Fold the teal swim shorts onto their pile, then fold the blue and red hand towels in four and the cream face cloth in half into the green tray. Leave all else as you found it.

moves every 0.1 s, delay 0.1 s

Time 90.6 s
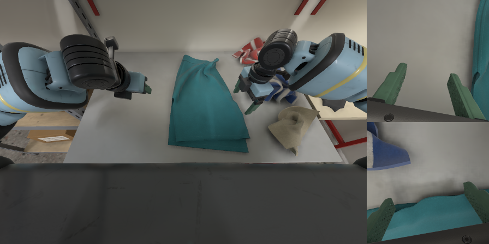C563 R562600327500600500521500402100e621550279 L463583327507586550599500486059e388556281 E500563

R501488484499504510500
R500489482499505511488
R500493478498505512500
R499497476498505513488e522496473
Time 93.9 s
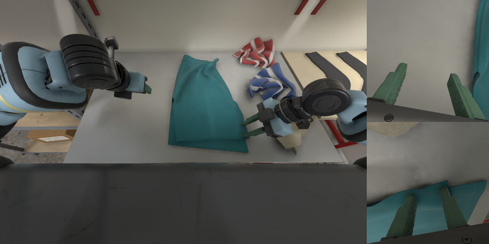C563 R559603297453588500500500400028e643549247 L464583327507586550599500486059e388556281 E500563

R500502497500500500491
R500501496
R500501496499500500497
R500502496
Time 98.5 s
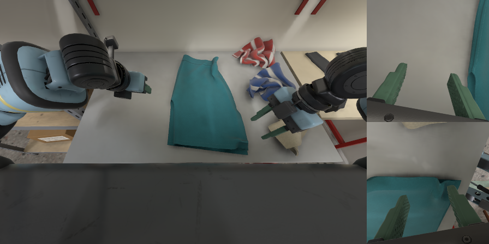C563 R564588293470595493529502404056e642544251 L463583327507586550599500486059e388556281 E500563

R503496523502489493500e487503525
R502497522502490493500e487501524
R501499521502490494500
R501500519501492495500
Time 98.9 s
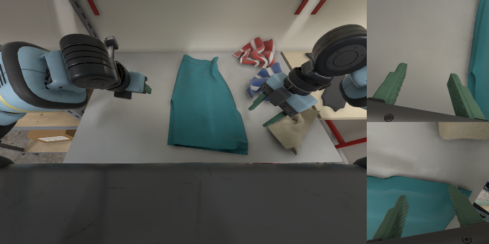C563 R565586303481598491545501411059e636545262 L463583326507586550599500486059e388556281 E500563

R500500512501496497500
R500500504501498499504
hold
hold
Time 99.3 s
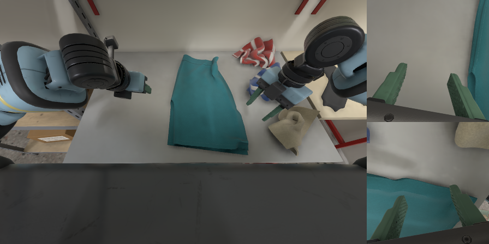C563 R565586307485599491551500414063e633546267 L464583326507586550599500486059e388556281 E500563

R500500500500501500497
hold
hold
R500500500500501501500 L500502500497498498500
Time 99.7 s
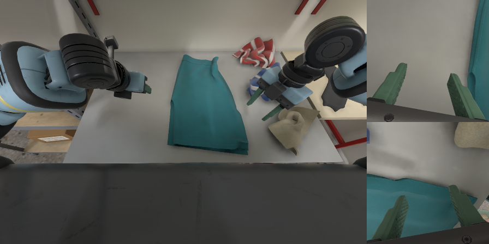C563 R565586307485599492550500413060e633546266 L464583326507586550599500486059e388556281 E500563

R499501500500503501500 L500503500495495496500
R499501501500504501500 L501504500494493495500
R499501501500504502500 L502504500493493495500
R500501502500504502500 L502504500493493495500
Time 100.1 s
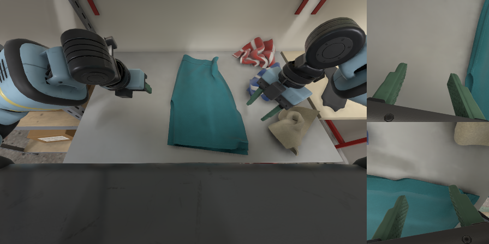C563 R565587307483598492546501411060e634546266 L464584327508589544600494494059e388557281 E500563

R499502502501505502500 L502504500493492495500
R498502503501505502500 L503504500493492494500
R498502503500505502503 L504504500492492494503
R498502503500505502500 L505505500492491494500
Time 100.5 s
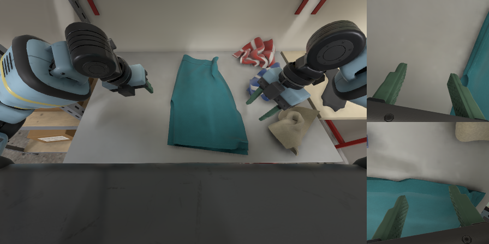C563 R564587308480598494540503408060e634547265 L465586327511593535599485507059e390559282 E500563

R498502504501505502497 L506505501491490494500
R497502505501506502500 L506505501491490493496
R496503505500506502500 L507505501491491493500
R496503505500506502500 L508505501491490493500
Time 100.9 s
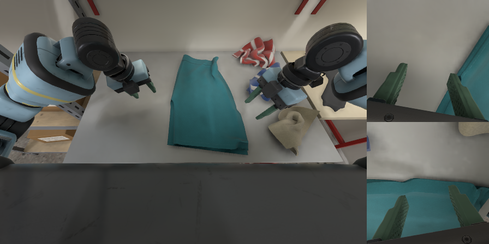C563 R563588310476597497532505405059e634547264 L467588327516596525595478524058e392561283 E500563

R496503506501506502500 L509505501491490493500
R495503507501506502500 L509505501491490492500
R495504507500506502503 L509505501491489492500
R495504508500506503500 L510505501490489493503
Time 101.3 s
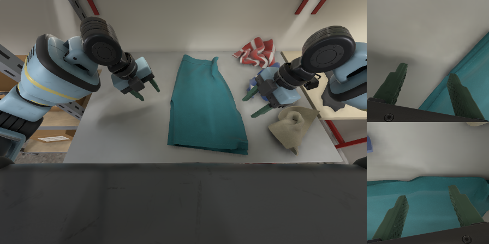C563 R561590313473596500523506403059e634548265 L471590327524596514587472541058e395564284 E500563

R494504508501506503495 L511505501490490493500
R494504508501506502500 L512506501491490492496
R494504508501506502500 L512505502491489492495
R494504509501506502500 L511505502490489493500
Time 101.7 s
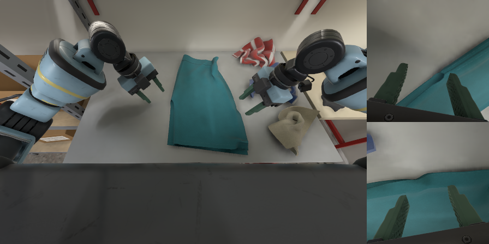C563 R558591316470595503513507401057e633550266 L476592328534594505575470559056e398567284 E500563

R494504509500506502500 L512505502490489493500e505505500
R494504509500506502500 L512505501491490492500
R494504509501506502500 L512505502491490493500
R494504509500506502500 L512505503492489495500
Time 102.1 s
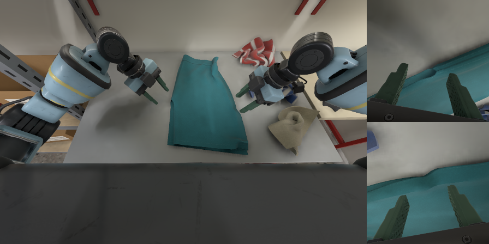C563 R556593320467594506504508400057e631552267 L481595329544590497561472574056e401570284 E500563

R494504509499505502500 L513504504493488498500
R493505510499504501500 L514504505493488501500
R492505510498504500500 L515504508493488503500
R493505511498505500500 L515504510494488503500
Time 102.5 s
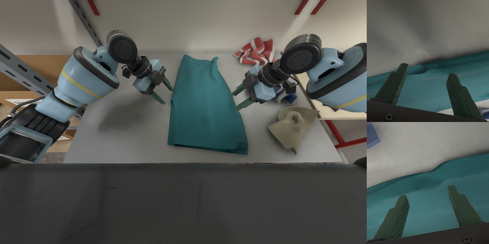C563 R553595325466594507497507400057e629553270 L487596331546589495546481587056e405573285 E500563

R492504512498504500500 L516504511495489503500
R492504512498504500500e490500511 L516504512495489503500
R492504512498504500500 L516503513495490503500
R492505511498503500500 L516503513495490502500
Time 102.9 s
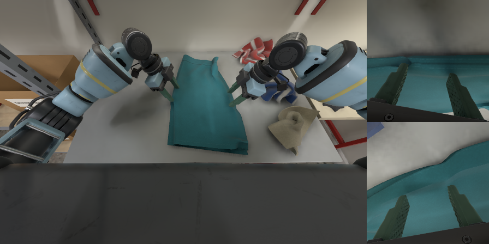C563 R550597330466594506490503401057e625555275 L494598336543590495531490595056e414572290 E500563

R492505511499503500500 L516503512495490502500
R492504510499503500500 L515503511495491502497
R494503509499503500500 L513502510496493502509
R496502506 L507501506498495502500
